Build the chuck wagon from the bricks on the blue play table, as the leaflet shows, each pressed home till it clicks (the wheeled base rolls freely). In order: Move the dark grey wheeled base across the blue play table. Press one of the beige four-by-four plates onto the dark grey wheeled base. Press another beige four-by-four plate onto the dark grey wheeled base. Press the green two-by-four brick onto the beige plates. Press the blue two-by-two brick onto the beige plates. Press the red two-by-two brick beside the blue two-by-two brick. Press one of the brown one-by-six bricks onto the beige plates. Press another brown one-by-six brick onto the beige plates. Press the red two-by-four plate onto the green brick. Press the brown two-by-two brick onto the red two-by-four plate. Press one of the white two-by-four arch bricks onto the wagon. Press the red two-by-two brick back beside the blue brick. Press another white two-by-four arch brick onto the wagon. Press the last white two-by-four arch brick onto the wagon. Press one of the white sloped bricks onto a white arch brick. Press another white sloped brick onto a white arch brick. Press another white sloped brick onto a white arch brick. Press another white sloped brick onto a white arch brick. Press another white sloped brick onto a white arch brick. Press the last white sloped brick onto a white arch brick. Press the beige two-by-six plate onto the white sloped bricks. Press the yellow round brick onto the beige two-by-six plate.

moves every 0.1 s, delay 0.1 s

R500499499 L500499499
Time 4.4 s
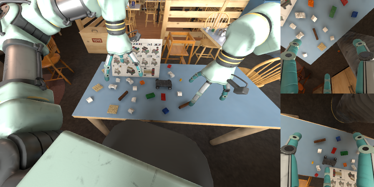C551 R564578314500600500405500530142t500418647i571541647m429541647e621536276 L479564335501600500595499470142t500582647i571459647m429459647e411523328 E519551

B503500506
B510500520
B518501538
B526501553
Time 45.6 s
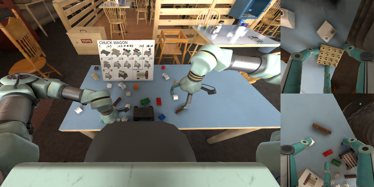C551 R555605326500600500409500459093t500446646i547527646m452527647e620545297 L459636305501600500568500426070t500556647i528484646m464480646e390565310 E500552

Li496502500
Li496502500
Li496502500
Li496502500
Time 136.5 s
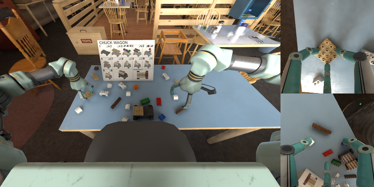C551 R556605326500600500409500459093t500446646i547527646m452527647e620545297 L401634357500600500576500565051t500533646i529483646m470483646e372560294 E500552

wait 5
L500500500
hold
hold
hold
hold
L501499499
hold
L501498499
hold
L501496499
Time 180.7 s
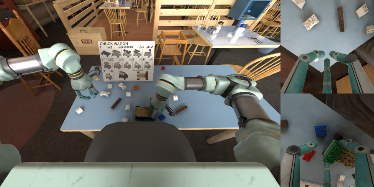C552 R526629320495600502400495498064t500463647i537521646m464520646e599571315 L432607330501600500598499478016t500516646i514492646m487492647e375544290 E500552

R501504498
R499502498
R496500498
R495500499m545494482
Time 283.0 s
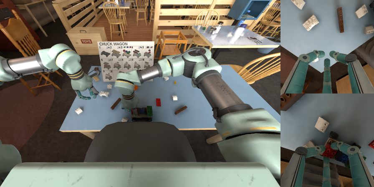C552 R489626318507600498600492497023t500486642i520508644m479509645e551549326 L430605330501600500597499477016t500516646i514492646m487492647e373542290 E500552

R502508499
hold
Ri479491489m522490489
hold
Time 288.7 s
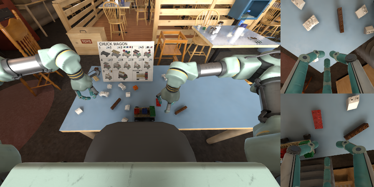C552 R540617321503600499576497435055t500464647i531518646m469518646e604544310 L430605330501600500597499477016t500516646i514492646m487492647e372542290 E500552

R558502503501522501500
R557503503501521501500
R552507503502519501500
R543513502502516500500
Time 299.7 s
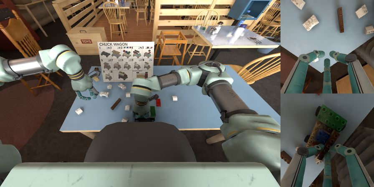C552 R501624309500600502501502400015t500482647i512508645m488508646e569561323 L430606330501600500597499477016t500516646i514492646m487492647e372543290 E500552

R500500500
R500500500
hold
R500500499
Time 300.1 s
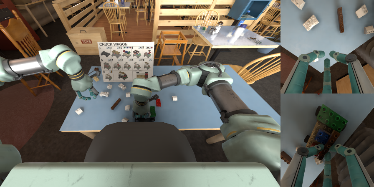C552 R501624309500600502501502400015t500482647i512508645m488508646e569562323 L430606330501600500597499477016t500516646i514492646m487492647e372543290 E500552

hold
hold
R501500499
hold
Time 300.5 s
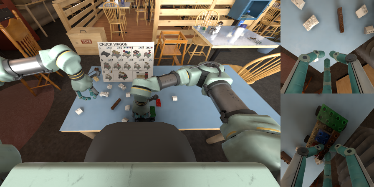C552 R501625309500600502501502400015t500482647i512508645m488508646e569562323 L430606330501600500597499477016t500516646i514492646m487492647e372543290 E500552

R501500499
R501500499
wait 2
R501500499
hold
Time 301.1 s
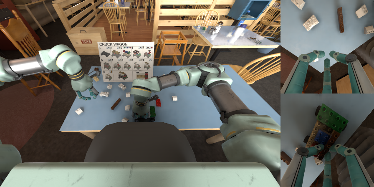C552 R501625309500600502501502400015t500482647i512508645m488508646e569562323 L430606330501600500597499477016t500516646i514492646m487492647e372543290 E500552

R501500499
R501500499
hold
R501501499
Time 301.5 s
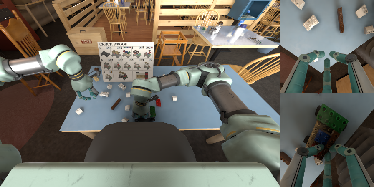C552 R501625309500600502501502400015t500482647i512508645m489508646e569562323 L430606330501600500597499477016t500516646i514492646m487492647e372543290 E500552

hold
hold
R501499499
hold
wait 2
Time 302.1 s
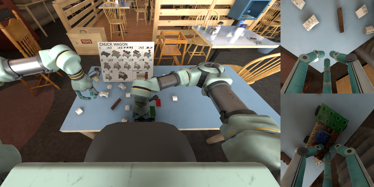C552 R501625310500600502501502400015t500482647i512508645m488508645e569562323 L430606330501600500597499477016t500516646i514492646m487492647e372543290 E500552

hold
hold
R501500499t500512495i498493498m502493498
R501501499t500518491i490488493m510488493
R501502499t500523487i484484487m516484487
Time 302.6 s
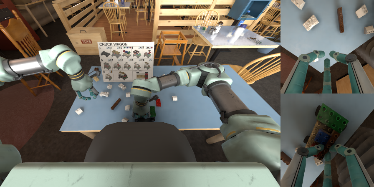C552 R501625309500600502501502400015t500482647i512508645m489508645e569562323 L430606330501600500597499477016t500516646i514492646m487492647e372543290 E500552

R501503499t500523487
R501503499t500522488i486484488m514483488
R501503499i489484490m511483490
R501504499
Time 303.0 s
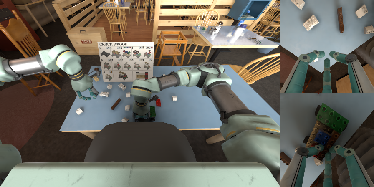C552 R501626310500600502501502400011t500483646i508508644m492508644e569563323 L430606330501600500597499477016t500516646i514492646m487492647e372543290 E500552

R501506499i490483491m510483491
hold
R502507499i491483491m509483491
R501507499
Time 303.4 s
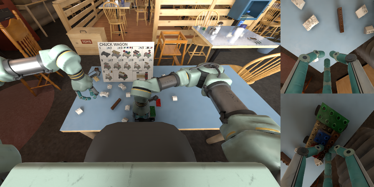C552 R501626310500600503501503400010t500483646i508508644m493508644e569563323 L430606330501600500597499477016t500516646i514492646m487492647e372543290 E500552

R501507499t500523487i492483491m508482491
R501508499
R501509499i493483492m507482491
Rt500521490i484487488m517487487
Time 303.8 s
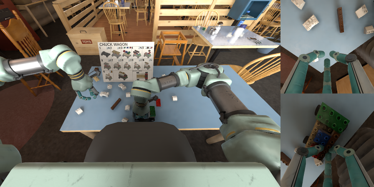C552 R500627310500600503501503400010t500483646i508508644m493508644e569563324 L430606330501600500597499477016t500516646i514492646m487492647e372543290 E500552

hold
hold
hold
hold
R502504498t500516493i489488492m511488492
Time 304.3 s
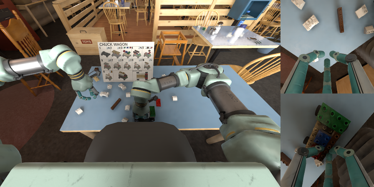C552 R500627310499600503501503400009t500484646i506509643m494509643e569563323 L430606330501600500597499477016t500516646i514492646m487492647e372543290 E500552

R502502498t500513494i492490494m508489494
R502499498t500512495i495491495m506491495
R502497498t500510496i496492497m504492496
Ri497493497m503492497
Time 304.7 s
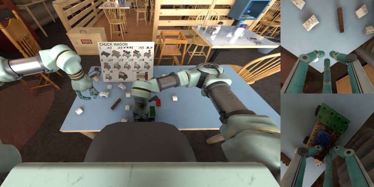C552 R501627310500600503501503400010t500483646i507509644m494509644e569563323 L430606330501600500597499477016t500516646i514492646m487492647e372543290 E500552

Rt500509496m503493497
Ri498494498m502493498
Rt500509497
hold
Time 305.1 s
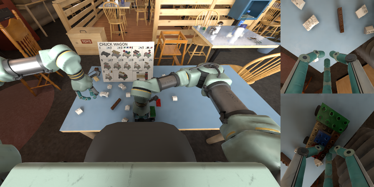C552 R501626309500600502501502400011t500483646i507510644m493510644e569563323 L430606330501600500597499477016t500516646i514492646m487492647e372543290 E500552

Rt500508497i498494498
Rm502494498
Rt500505498i499497499m501496499
Rt500501500i500499500m500499500
Rt500499500i501500500m499500500
Rt500498500i502501500m498501500
Rt500497500i504502500m496502500
Rt500494499i507503500m492503500
Rt500492499i512503501m487503501
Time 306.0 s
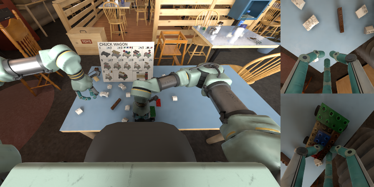C552 R501626309500600502501502400018t500479647i510512645m491512645e569563323 L430606330501600500597499477016t500516646i514492646m487492647e372543290 E500552

Rt500495500i511502502
Rm492501501
Ri504500501m496500501
hold
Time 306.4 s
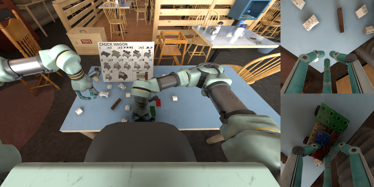C552 R501626309500600502501502400036t500473647i521514646m479514646e569563323 L430606330501600500597499477016t500516646i514492646m487492647e372543290 E500552

hold
R501493499 L505500500500501500500t500507500i506497500m494497500
R501487499 L509502502500502500500t500515500i513493500m486493500
R502478500 L516505504500504500500t500518500i515491500m484491500
R505472502 L522507505500505500500t500512500
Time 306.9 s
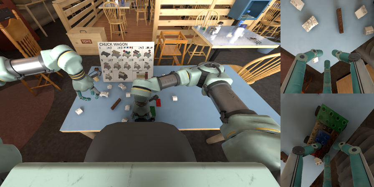C552 R501624309500600502501502400037t500473647i523513646m477514646e569562323 L432606330501600500597499475035t500526647i522488646m478488647e373543291 E500552

R513472507 L528509507500507500500
R522477513 L532510508501507500500
R529485519 L534511509501508500500
R533492523500501500500 L534512510501508500500
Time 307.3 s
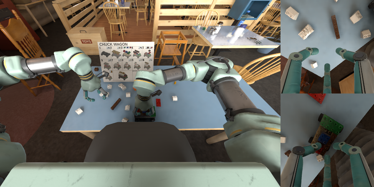C552 R505617312500600502501502400037t500473647i523513646m477514646e573556323 L440610332501600500595499469053t500535647i530482646m470483647e378544297 E500552

R535497525 L533512510500508500500
R536499525499502500500 L532513509500509500500
R536500525 L530516508500509500500
R536500526499502500500 L527520506501508500500
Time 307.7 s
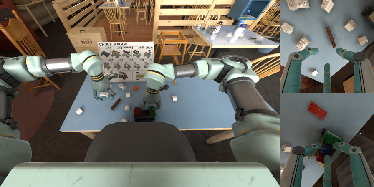C552 R515616320500600502500502400037t500473647i523513646m477514646e584554320 L450614336500600499592499460054t500535647i530482646m470482647e386546304 E500552

R537500526 L520524504501508500500
R537500527500502500500 L512525502501507500500
R537500527 L505523500500506500500
R537500526500502500500 L502519499500504500500
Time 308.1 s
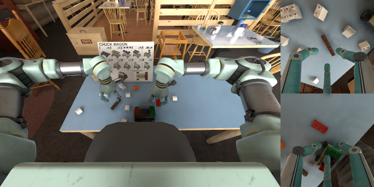C552 R526616328500600501498501400037t500473647i523513646m477514646e594552316 L456621337500600500588500453054t500535647i530482646m470482647e392550309 E500552

R536501526 L500511499500503500500
R536501525 L500505499
R534501523500501499500 L500501499
R531501521500502499500
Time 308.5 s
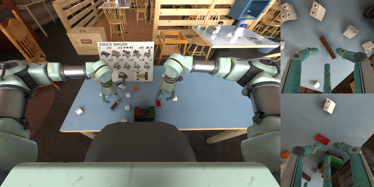C552 R538617337499600500496500400037t500473647i523513646m477514646e602551311 L456625337500600500587500450054t500535647i530482646m470482647e392553310 E500552

R525500517
R519500512
R512499507
R506499503500500500500
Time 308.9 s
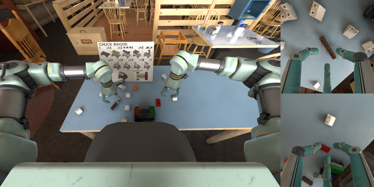C552 R545617342500600500495500400037t500473647i523513646m477514646e607551308 L456626337500600500586500450054t500535647i530482646m470482647e392553309 E500552

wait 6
R499499499
L499499499
hold
hold
